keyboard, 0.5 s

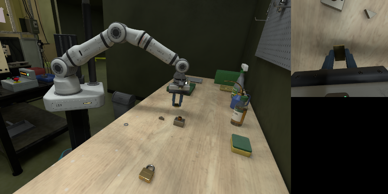R 200 349 769, 0 100 0, -100 0 5, 27. Camera 409, 2 38 93, 100 -5 0

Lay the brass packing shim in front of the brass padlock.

> a38 r10 s57 e4 x7
